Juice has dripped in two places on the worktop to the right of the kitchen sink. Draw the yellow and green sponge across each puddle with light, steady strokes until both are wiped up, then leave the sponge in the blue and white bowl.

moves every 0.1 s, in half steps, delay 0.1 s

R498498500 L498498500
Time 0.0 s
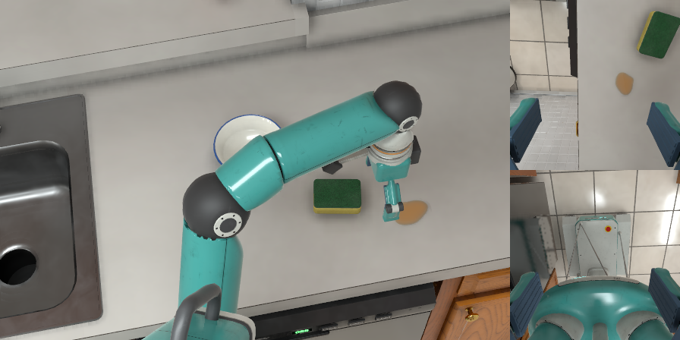C558 R568797323500600500518500402096e520740268 L538788421500600500483500598096e475738388

L496502504
L495510510500502500500
R500496500 L489528525500504500500
L482546539500508500500
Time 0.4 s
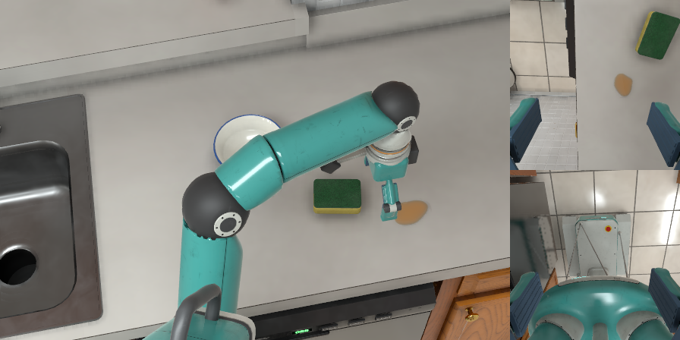C558 R568797323500600500518500402096e520740268 L537791424500600500484500599096e474738388

L477562551500510500500
L475570559500510500500
L473574563500510500500
L471574564502512500500
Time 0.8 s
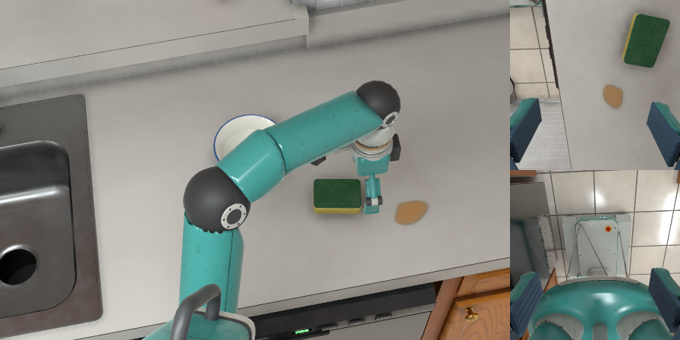C558 R568797323500600500518500402096e520740268 L532804434499600499490500600096e475740391

L471574564502512500500
L473574561502512500500
L475572557502510500500
L477566553502510500500
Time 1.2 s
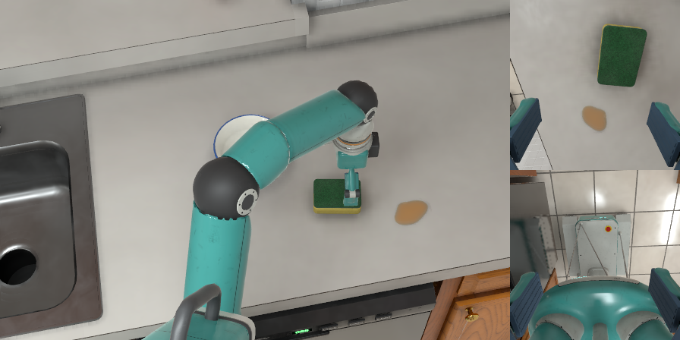C558 R568797323500600500517500402096e520740268 L527821448500600500499500600096e477744398

L480550541502508500500
L485532527
L493514512500502500500
L498502504
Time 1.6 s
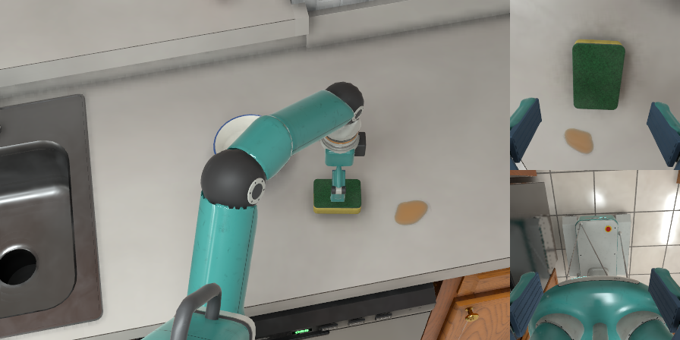C558 R568797323500600500517500402096e520740268 L523832456500600500504500600096e480748404

L500498500
hold
hold
hold
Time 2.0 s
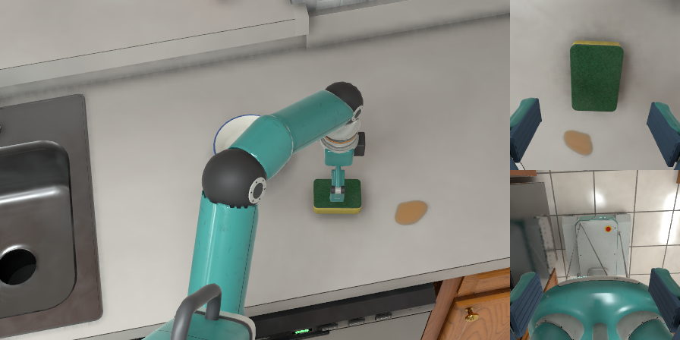C558 R568797323500600500517500402096e520740268 L523832456500600500504500600096e480748404

hold
L498494500
L498492500
hold
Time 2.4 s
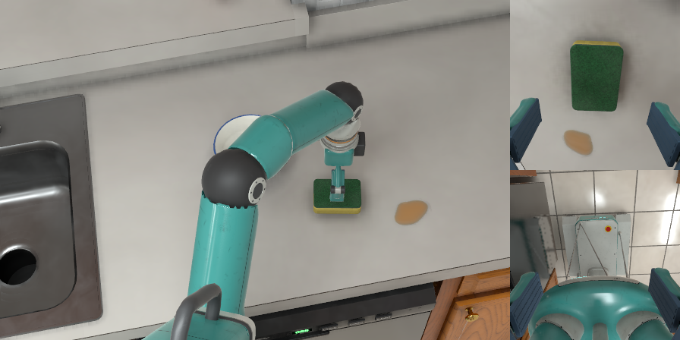C558 R568797323500600500517500402096e520740268 L523831456500600500504500600096e480748404

hold
L500498500500500500490
L500504500
L500514500
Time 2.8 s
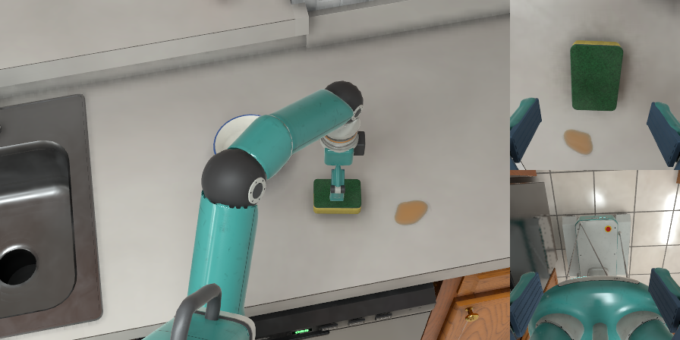C558 R568797323500600500517500402096e520740268 L523832456500600500504500600096e480748404

L500528500
L500542500
L500550500
L500550502
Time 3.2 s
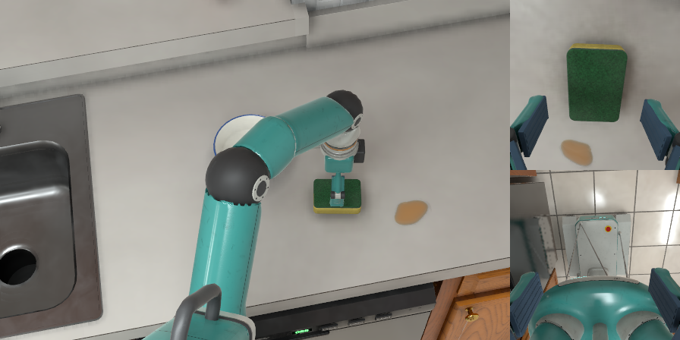C558 R568797323500600500517500402096e520740268 L523841456499600500504500600086e481751407

L500544502
L500538500
L500528500
L500516500
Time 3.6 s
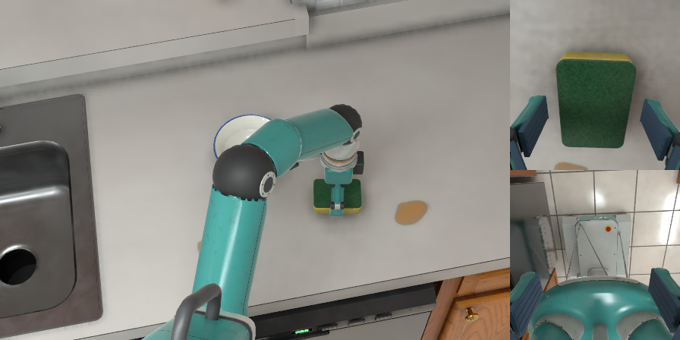C558 R568797323500600500517500402096e520740268 L523850456499600500504500600086e483754410

L498506500
hold
hold
L500496500500498500464
